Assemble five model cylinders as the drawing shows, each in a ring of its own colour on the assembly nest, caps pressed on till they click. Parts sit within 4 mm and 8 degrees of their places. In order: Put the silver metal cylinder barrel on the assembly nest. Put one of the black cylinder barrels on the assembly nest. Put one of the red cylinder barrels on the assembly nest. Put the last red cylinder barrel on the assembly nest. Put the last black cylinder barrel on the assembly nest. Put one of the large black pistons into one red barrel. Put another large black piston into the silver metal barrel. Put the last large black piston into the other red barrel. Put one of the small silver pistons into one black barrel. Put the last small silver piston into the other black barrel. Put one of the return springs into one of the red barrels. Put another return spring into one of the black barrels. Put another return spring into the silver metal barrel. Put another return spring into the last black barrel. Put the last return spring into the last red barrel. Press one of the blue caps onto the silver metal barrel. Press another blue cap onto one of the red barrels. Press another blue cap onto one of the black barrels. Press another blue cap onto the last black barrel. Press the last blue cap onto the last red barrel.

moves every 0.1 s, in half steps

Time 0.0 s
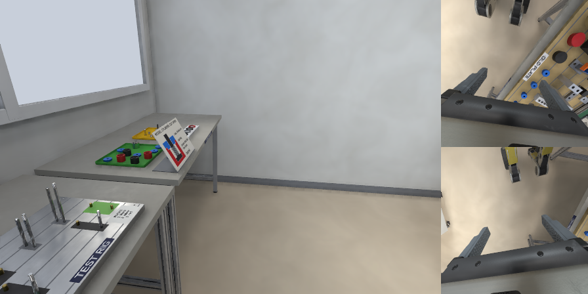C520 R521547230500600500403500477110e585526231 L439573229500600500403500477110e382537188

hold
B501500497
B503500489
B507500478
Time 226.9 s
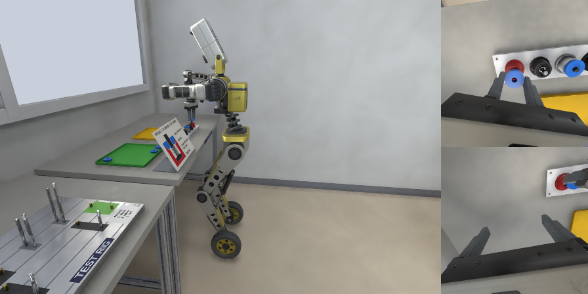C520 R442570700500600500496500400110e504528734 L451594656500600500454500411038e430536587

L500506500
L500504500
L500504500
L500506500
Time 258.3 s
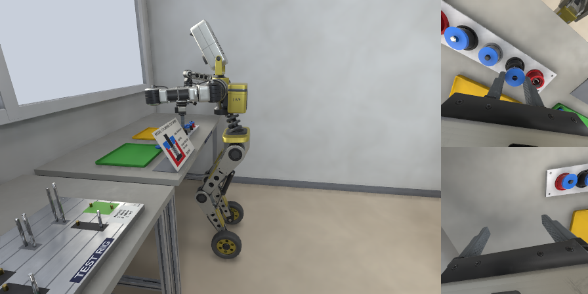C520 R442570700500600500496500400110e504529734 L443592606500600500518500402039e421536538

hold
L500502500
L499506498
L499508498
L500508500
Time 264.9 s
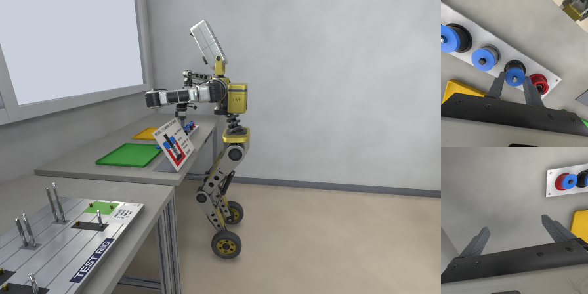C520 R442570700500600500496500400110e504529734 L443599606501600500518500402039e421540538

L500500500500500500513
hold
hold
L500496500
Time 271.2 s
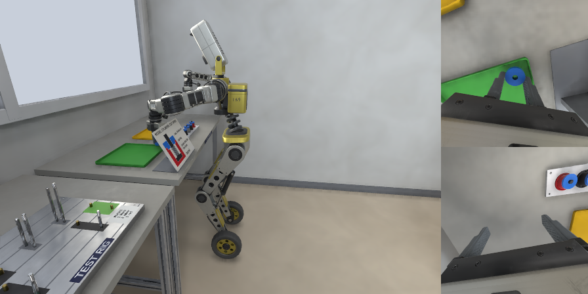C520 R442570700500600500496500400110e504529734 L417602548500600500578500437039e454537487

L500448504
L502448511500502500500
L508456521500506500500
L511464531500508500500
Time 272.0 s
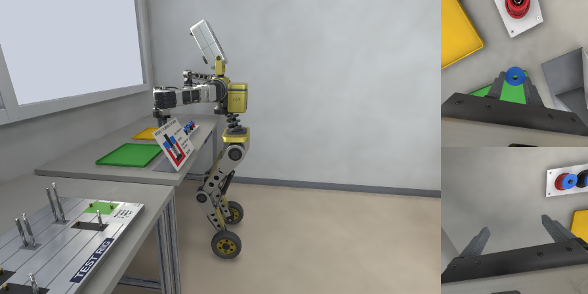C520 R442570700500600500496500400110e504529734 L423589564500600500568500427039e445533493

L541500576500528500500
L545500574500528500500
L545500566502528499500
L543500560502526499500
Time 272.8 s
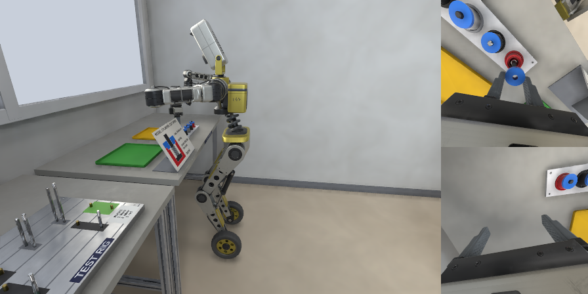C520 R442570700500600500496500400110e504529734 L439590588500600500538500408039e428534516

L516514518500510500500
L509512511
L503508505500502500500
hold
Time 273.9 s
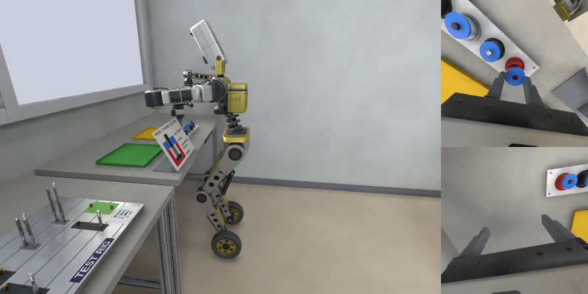C520 R442570700500600500496500400110e504529734 L441593589500600500535500406039e426537519

L501508502
L500506500
L500504500
L500504500
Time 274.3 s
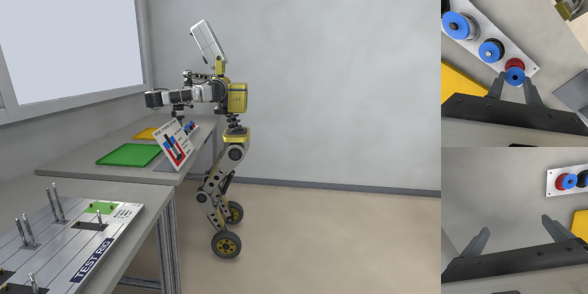C520 R442570700500600500496500400110e504529734 L441595590500600500535500406039e426537519

L500506500
L500506500
L500506500
L500506500
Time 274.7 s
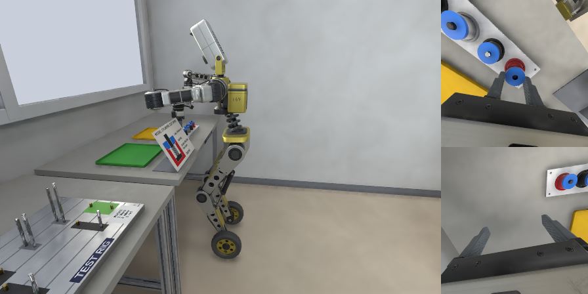C520 R442570700500600500496500400110e504529734 L441596590500600500535500406039e426538519

hold
L499504498
L499506498
L500506500
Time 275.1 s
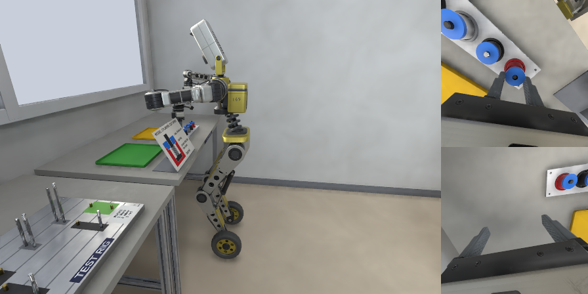C520 R442570700500600500496500400110e504529734 L441597589500600500535500406039e427539519

L500504500
L500504500
L500506500
hold
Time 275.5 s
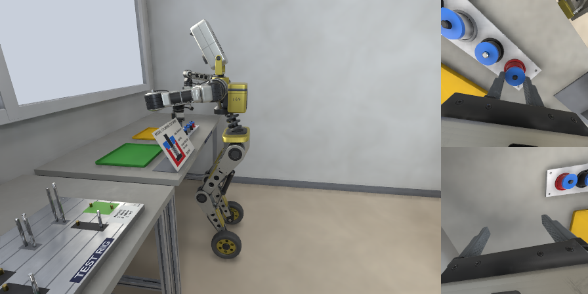C520 R442570700500600500496500400110e504529734 L441598589500600500535500406039e427539519

L500504500
hold
L500504500
hold
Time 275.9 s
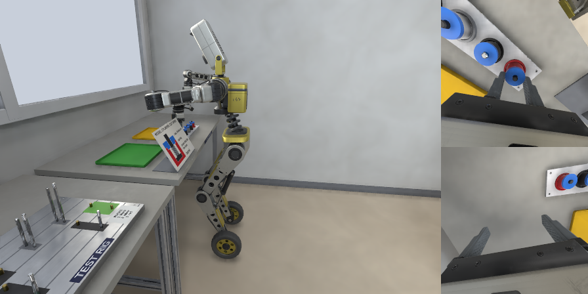C520 R442570700500600500496500400110e504529734 L441599589500600500535500406039e427540519

L500504500
L500506500
hold
L500508500
hold
L500500500
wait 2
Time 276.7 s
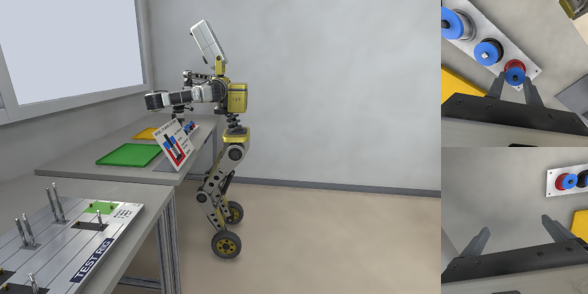C520 R442570700500600500496500400110e504529734 L441599590500600500535500406039e427540519

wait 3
L500502500
hold
L500504500
hold
L500502500
L500498500
hold
L500496500
L500494500
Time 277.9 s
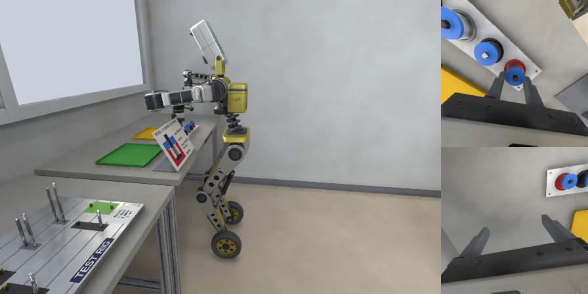C520 R442570700500600500496500400110e504529734 L441599590500600500535500406039e427540519

hold
L500498500
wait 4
L500502500
hold
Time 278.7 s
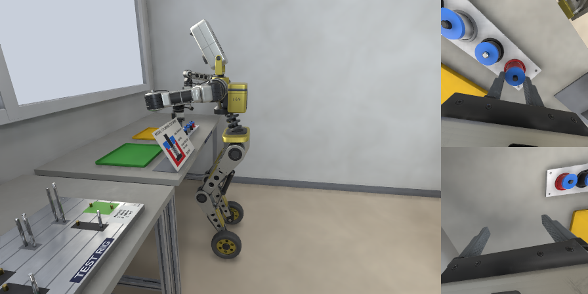C520 R442570700500600500496500400110e504529734 L441598590500600500535500406039e427539519

L500504500
L500504500
L500504500
L500504500
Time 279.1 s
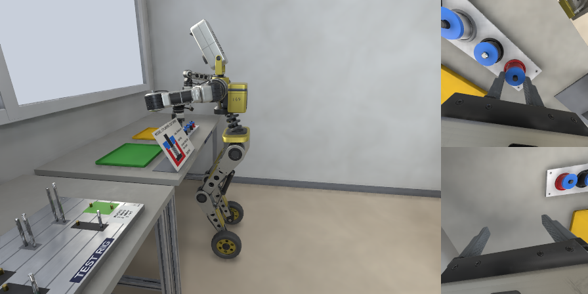C520 R442570700500600500496500400110e504529734 L441599590500600500535500406039e427540519

hold
hold
L500500500
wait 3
L500500500500500500515
hold
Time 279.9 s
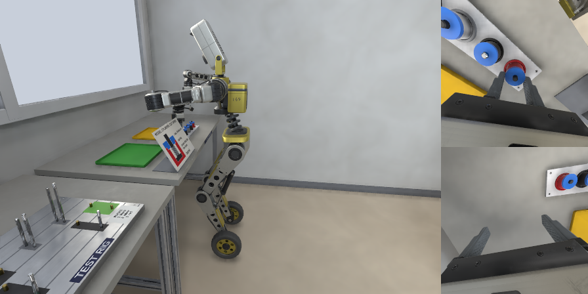C520 R442570700500600500496500400110e504529734 L441599590500600500535500406053e427540519

hold
hold
L500496500
L500488500
L500478500
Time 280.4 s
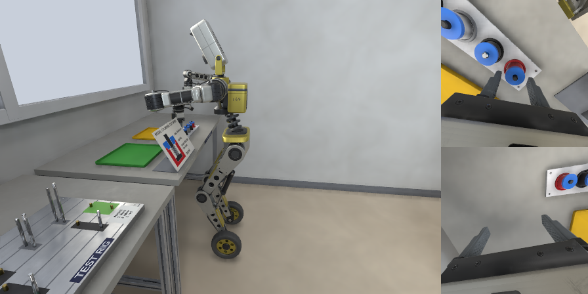C520 R442570700500600500496500400110e504529734 L441598590500600500535500406054e427539519

L500464500
L498452501500502500540
L493444507500508500540
L486440511500514500540
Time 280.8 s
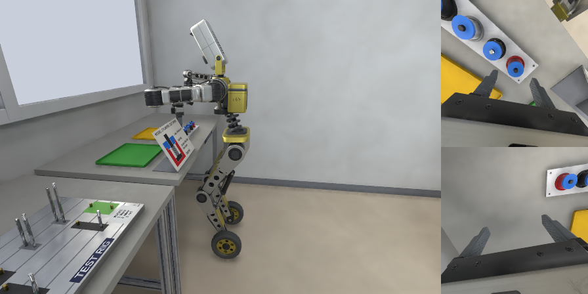C520 R442570700500600500496500400110e504529734 L440588590500600500532500405084e426534519

L480442517500520500526
L477448520500522500500
L475454521500524500500
L476462518500522500500
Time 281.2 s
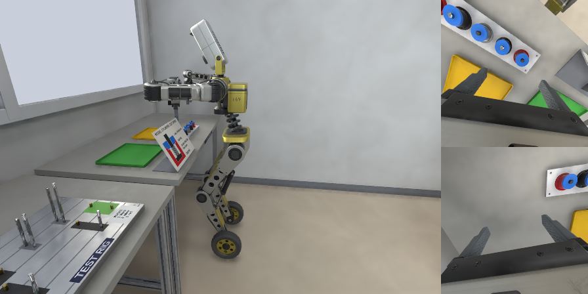C520 R442570700500600500496500400110e504529734 L435576594500600500517500401110e425528523

L482468516500518500500
L486474511500514500500
L489482509500510500500
L493490507500506500500
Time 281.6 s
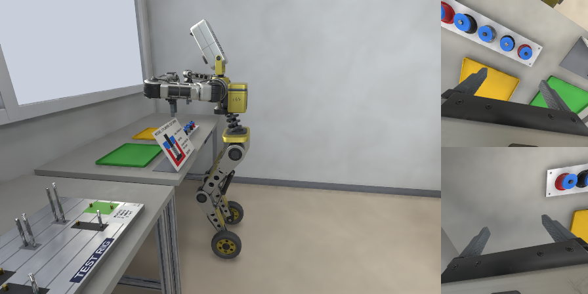C520 R442570700500600500496500400110e504529734 L432571597500600500506500400110e424526525

L497494502
hold
L500500500500500500500
hold
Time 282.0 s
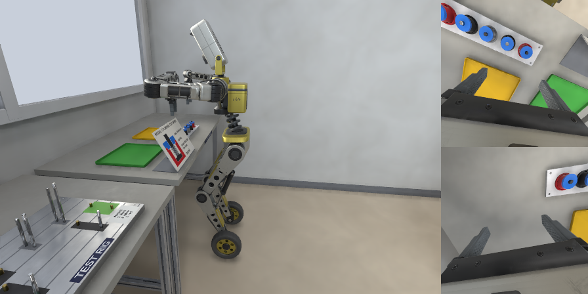C520 R442570700500600500496500400110e504529734 L432570597500600500504500400110e424525526

hold
hold
hold
hold
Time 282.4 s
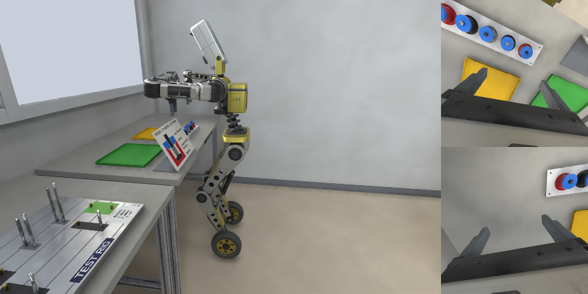C520 R442570700500600500496500400110e504529734 L432570597500600500504500400110e424525526

hold
hold
hold
hold
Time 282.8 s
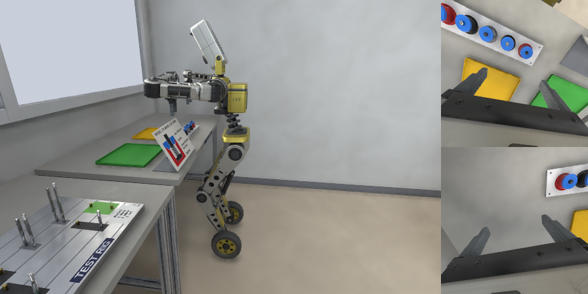C520 R442570700500600500496500400110e504529734 L432570597500600500504500400110e424525526

done
